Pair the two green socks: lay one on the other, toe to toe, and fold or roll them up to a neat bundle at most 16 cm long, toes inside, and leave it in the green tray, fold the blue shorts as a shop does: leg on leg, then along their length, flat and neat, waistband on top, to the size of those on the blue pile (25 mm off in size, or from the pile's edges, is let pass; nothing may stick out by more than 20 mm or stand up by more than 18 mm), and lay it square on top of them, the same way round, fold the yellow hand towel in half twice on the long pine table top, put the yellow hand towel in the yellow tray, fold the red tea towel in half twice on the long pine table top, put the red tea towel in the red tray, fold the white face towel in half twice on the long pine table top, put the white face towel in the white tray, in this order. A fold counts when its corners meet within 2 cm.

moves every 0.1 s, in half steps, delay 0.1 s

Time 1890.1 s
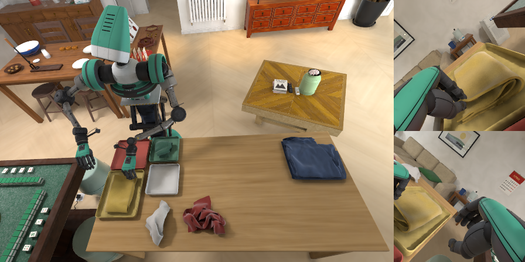C552 R321740389517586453528450418034t515522624i521572625m504572625r488572622l472574609e255699499 L372763377496592460509540591000t513463625i520450625m504450625r487453622l472451610e451719460

L502496506485500501500e507504508
L502498506485500501500e507502508
L506500504484500502500e508506510
L508502505485500501500
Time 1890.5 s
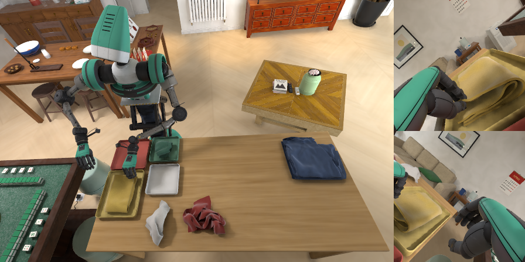C552 R321740389517586453528450418034t515522624i521572625m504572625r488572622l472574609e255699499 L372762378495587450509550586000t513463625i520450625m504450625r487453622l472451610e452720462

L511502507487500500500
L510498505487500500500
L510500505488500502500
L510500505490500502500
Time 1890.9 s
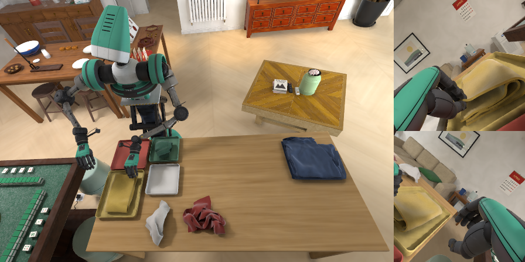C552 R321740389517586453528450418034t515522624i521572625m504572625r488572622l472574609e255699499 L374762379494581442508558581000t513463625i520450625m504450625r487453622l472451610e454721465

L508500504494500500500
hold
L501500502
hold
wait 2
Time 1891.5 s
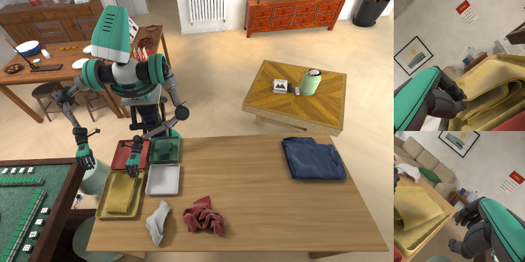C552 R321740389517586453528450418034t515522624i521572625m504572625r488572622l472574609e255699499 L376762379494579439508561579000t513463625i520450625m504450625r487453622l472451610e456722466

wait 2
L500500500498500501500
hold
L503502501496500500500
L503504503494500500500
L503506503494500500500
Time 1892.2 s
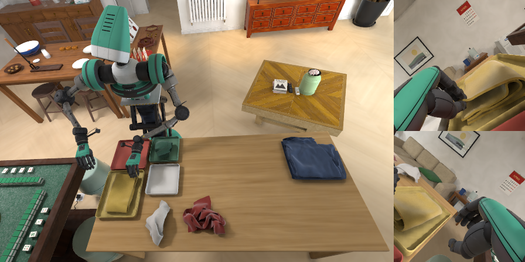C552 R321740389517586453528450418034t515522624i521572625m504572625r488572622l472574609e255699499 L376762379494578438508563578000t513463625i520450625m504450625r487453622l472451610e456722467

L503506503492500501500
L501506504492500501500
L500506504492500501500
L499506503492500501500
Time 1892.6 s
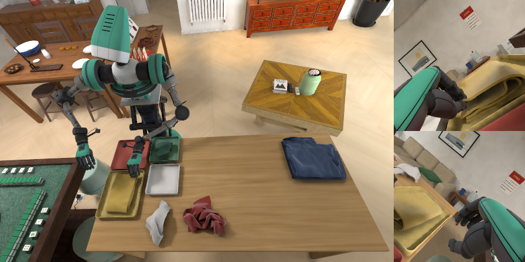C552 R321740389517586453528450418034t515522624i521572625m504572625r488572622l472574609e255699499 L376763380493574434508567574000t513463625i520450625m504450626r487453622l472451610e456723468

L501506502492500501500
L501506504494500500500
L501506504496500501500
L501502502496500501500
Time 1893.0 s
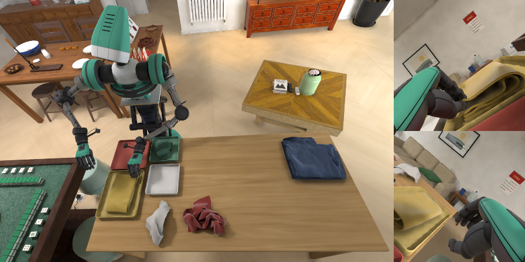C552 R321740389517586453528450418034t515522624i521572625m504572625r488572622l472574609e255699499 L376764380493571430507571570000t513463625i520450625m504450626r487453622l472451610e455724469

L500500500
L500500500
hold
hold
